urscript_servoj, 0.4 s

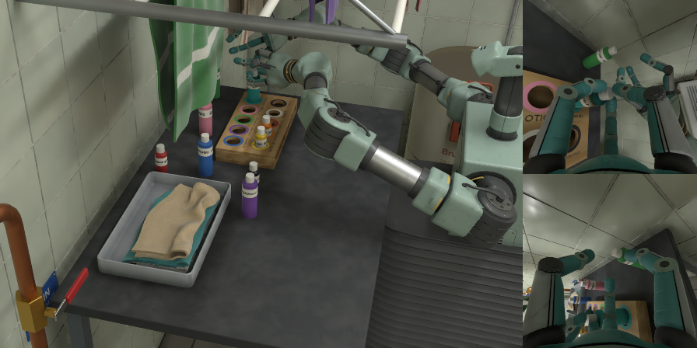R joints 88 52 -63 78 -103 48 -19, 733 -307 141, 84 46 -29, -26 -14 -96, 51, tips 0 -34 147, 29 16 147, -29 17 146. L joints 110 -2 -96 78 -147 55 59, 652 -220 132, 77 -52 -35, 30 -19 93, 14, tips 0 13 143, 15 -5 144, -15 -6 144. Torso joints 11. Base. Camera 225 1485 1027, 19 -80 -57, -97 -25 3
servoj([1.5339, 0.9117, -1.0958, 1.3599, -1.7965, 0.8455, -0.3360]) # right
rq_move(163) # right
set_thumb([0.000, -0.034, 0.147]) # right
set_index([0.029, 0.016, 0.147]) # right
set_middle([-0.029, 0.017, 0.146]) # right
servoj([1.9204, -0.0363, -1.6743, 1.3626, -2.5720, 0.9611, 1.0325]) # left
rq_move(230) # left
set_thumb([0.000, 0.013, 0.143]) # left
set_index([0.015, -0.005, 0.144]) # left
set_middle([-0.015, -0.006, 0.144]) # left
set_torso([0.011])
set_base([0.000, 0.000, 0.0000])

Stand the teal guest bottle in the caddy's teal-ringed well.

set_index([0.028, 0.017, 0.147]) # right
set_middle([-0.029, 0.017, 0.147]) # right
servoj([1.9033, -0.0347, -1.6794, 1.3749, -2.6014, 0.9645, 1.0513]) # left
rq_move(255) # left
set_thumb([0.000, 0.012, 0.143]) # left
set_index([0.006, -0.003, 0.140]) # left
set_middle([-0.006, -0.004, 0.141]) # left
set_base([0.000, 0.000, 0.0001])
